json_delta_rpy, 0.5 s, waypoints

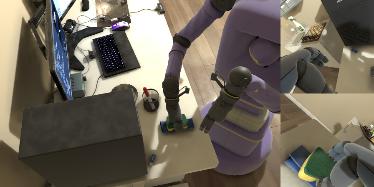R 464 -232 39, 0 1 -100, 75 66 0, 37, tips 16 16 106, 26 68 107, 7 68 107. L 493 -84 267, -10 -9 -99, -99 0 10, 83, tips 17 11 104, 26 -92 107, 7 -92 107. Camera 982 3 1095, -44 -37 -82, -57 82 -7

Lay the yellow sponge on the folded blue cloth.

{"right": {"position": {"x": 0.0, "y": 0.0, "z": 0.1}, "grip": 1.00, "thumb": {"thumb_x": 0.8, "thumb_y": -26.3, "thumb_z": -2.3}, "index": {"index_x": 0.0, "index_y": 23.2, "index_z": -0.8}, "middle": {"middle_x": 0.0, "middle_y": 23.2, "middle_z": -0.8}}}
